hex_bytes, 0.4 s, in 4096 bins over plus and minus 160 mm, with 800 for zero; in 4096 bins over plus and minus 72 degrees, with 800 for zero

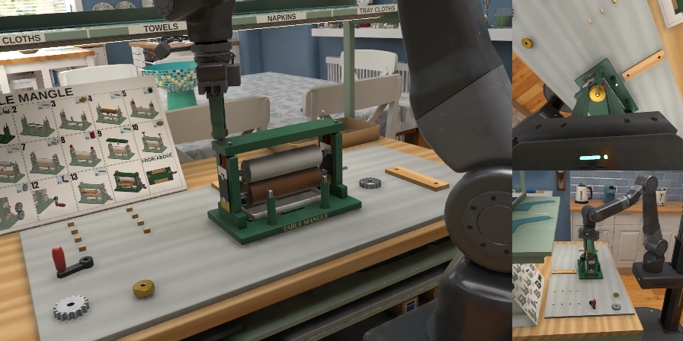R -80 201 839, 0 100 0, 1 0 100, 29. Base. Camera 1184, -2 32 95, 100 7 0

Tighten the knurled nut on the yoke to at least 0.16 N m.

800800800800800815962800800800
